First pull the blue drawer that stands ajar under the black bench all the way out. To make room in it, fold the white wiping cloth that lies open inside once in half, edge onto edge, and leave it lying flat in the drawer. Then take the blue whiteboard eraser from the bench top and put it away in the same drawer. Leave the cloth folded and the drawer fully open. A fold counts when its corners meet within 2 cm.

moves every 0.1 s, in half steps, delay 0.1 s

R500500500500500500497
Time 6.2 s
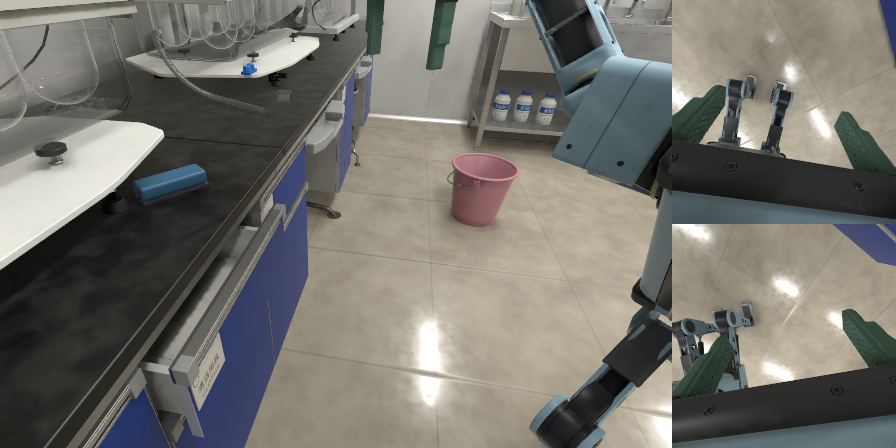C533 R519526390499600501443499582110e578493436 L561525293500600500443500582110e607506242

R494508493501496502500
R483522482504492505493
R466538468507486509500
R450552454508480514493
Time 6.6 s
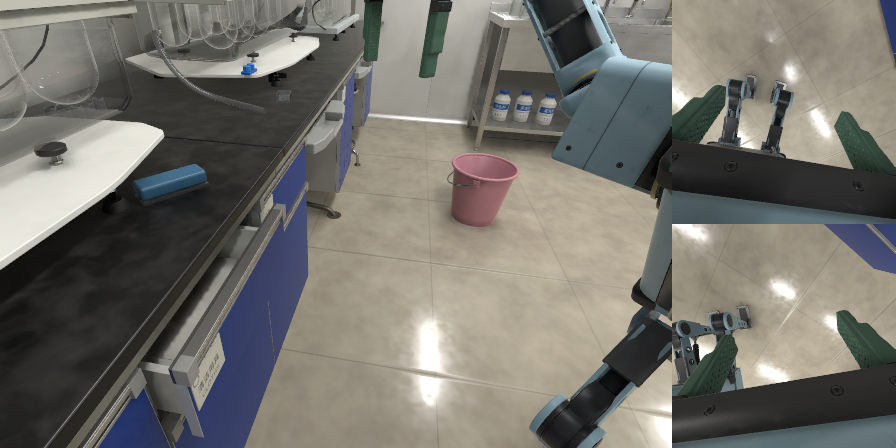C533 R515531386496600503438495578100e575492434 L561525293500600500443500582110e607506242

R442562446509476516500
R440568440511476518493
R439568438511474518500
R437568438509474518493
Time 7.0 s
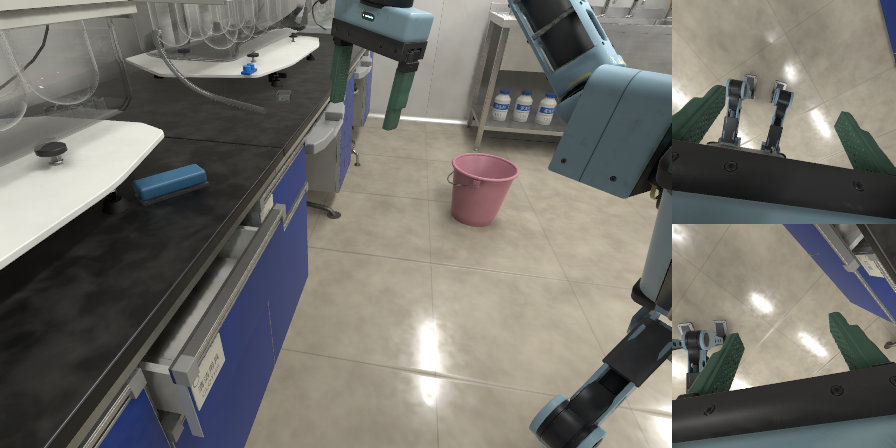C533 R503545374483598509426481565086e563491427 L561525293500600500443500582110e607506242

R436566441509474518500
R436566441509474518493e442508454
R437566438509474518500e439514452
R437568438509474518493e437524453
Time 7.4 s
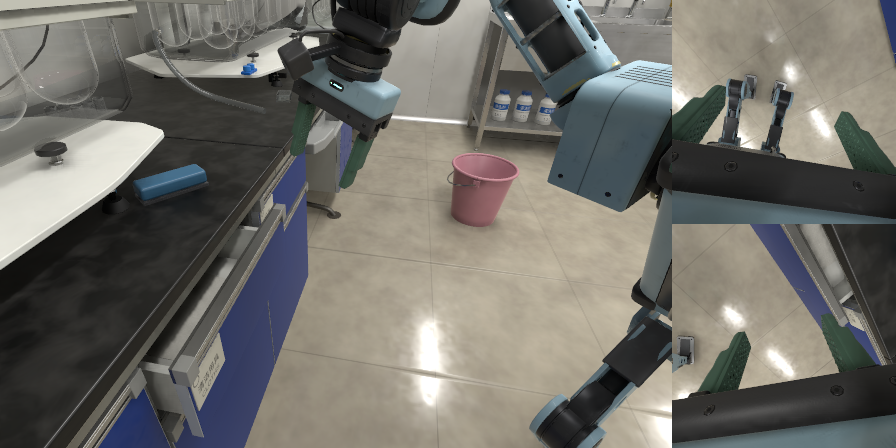C533 R490560361469594512418467547072e551493416 L561525293500600500443500582110e607506242

R437566436510474520500e435532451
R437566436510474520494e435540451
R437564438509474518500e442536447
R440562442509474518497e447540450
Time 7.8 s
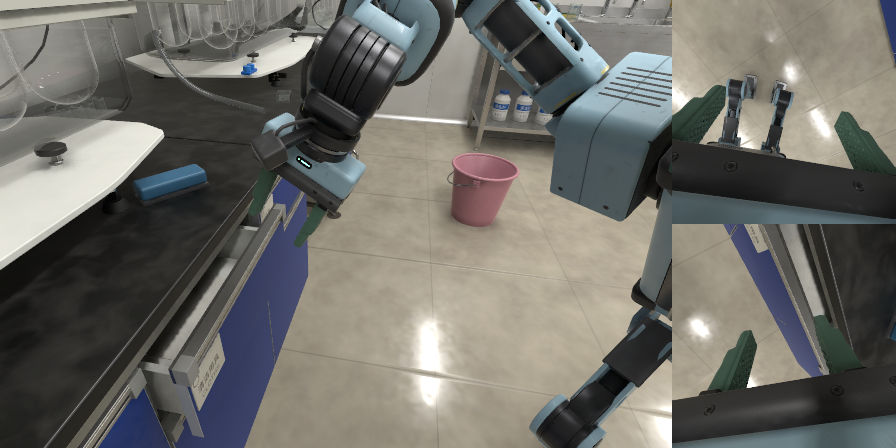C533 R476574348455589512416454528059e537500405 L561525293500600500443500582110e607506242

R449550452508478514500e456540460
R463538464505484511500e466538474
R478520479502492508500e480526487
R490508492
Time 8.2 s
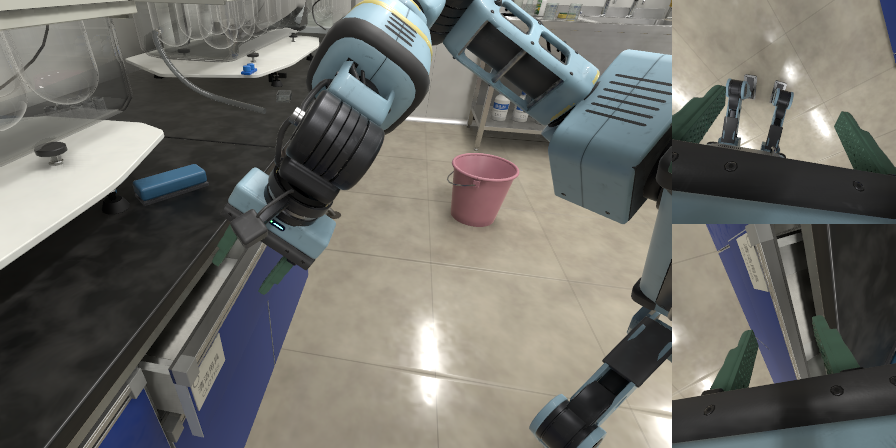C533 R469583339447584510417446515056e530507398 L561525293500600500443500582110e607506242

hold
hold
R500502500500498500500
R494516502
R486532504
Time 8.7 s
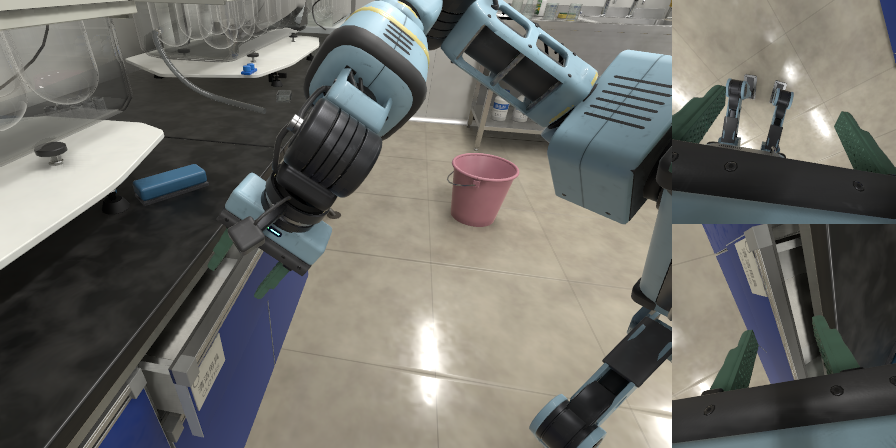C533 R468583339446584509417446514056e529508398 L561525293500600500443500582110e607506242

R476548504
R470556504501498502500
R474552505
R478540504
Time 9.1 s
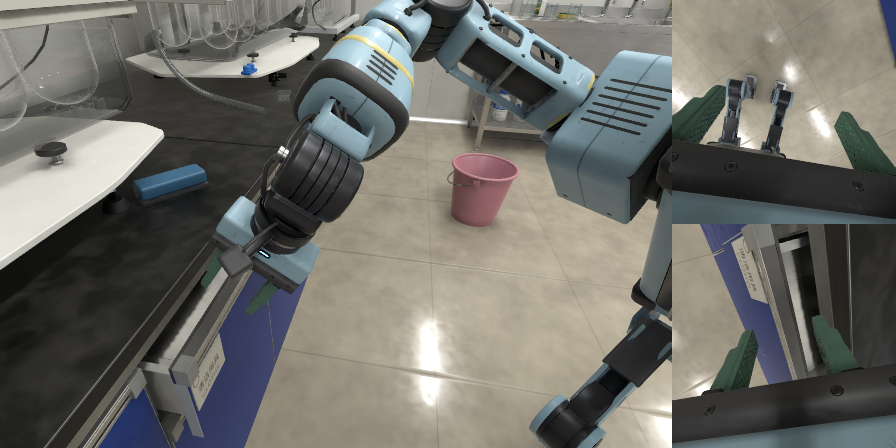C533 R463594340446584509417445513056e526513396 L561525293500600500443500582110e607506242

R480534503
R478534504
R480532503
R482526503
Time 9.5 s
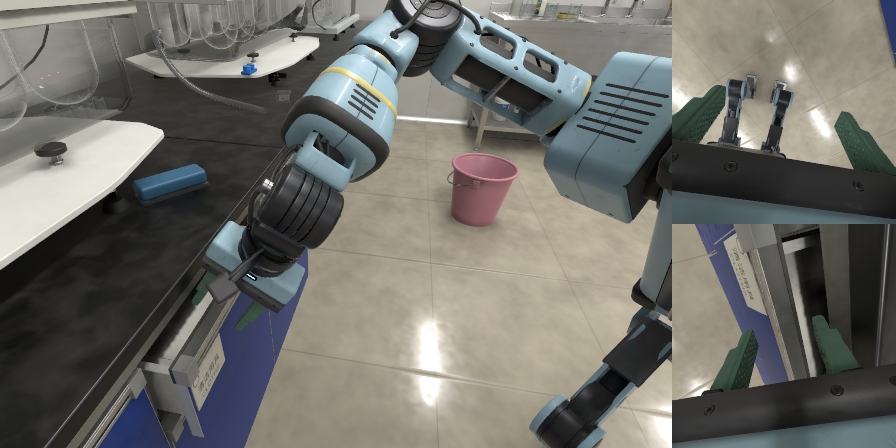C533 R459602341446584509417445513056e523517393 L561525293500600500443500582110e607506242

R490514503
hold
hold
R500500500500500500460
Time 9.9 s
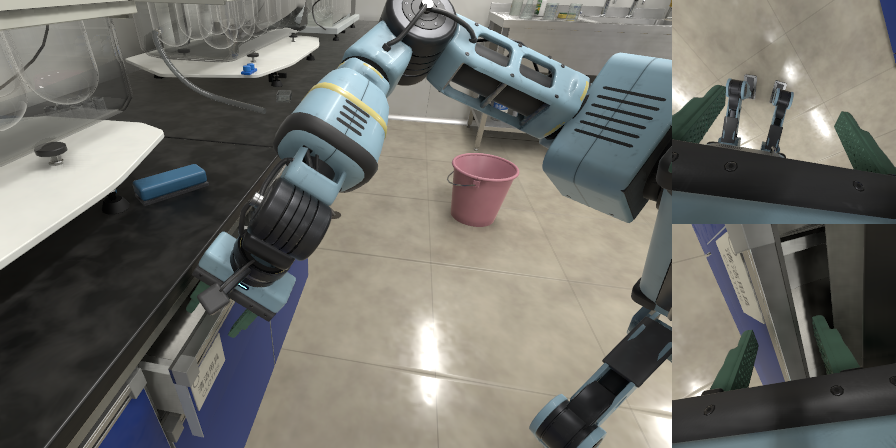C533 R457604342446584509417445513056e523518393 L561525293500600500443500582110e607506242

R500502500500500500460
R499502498500500500460
R501500498500500500465
hold
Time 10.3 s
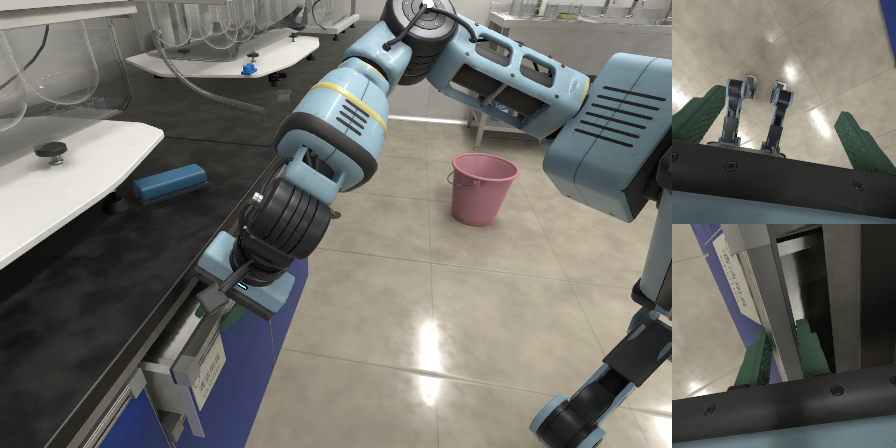C533 R457604342446583509418445513025e523518392 L561525293500600500443500582110e607506242

hold
R506502498498500499500
R522502496
R545502492
R573502486
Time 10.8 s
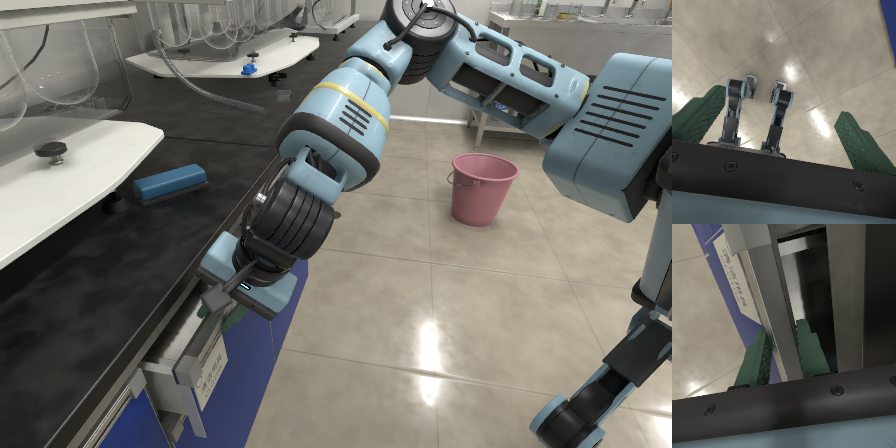C533 R459604341445583509418445513025e523517393 L561525293500600500443500582110e607506242

R591502483
R601502483e506494515
R603502484e500508516
R602502485499502498500e500502506
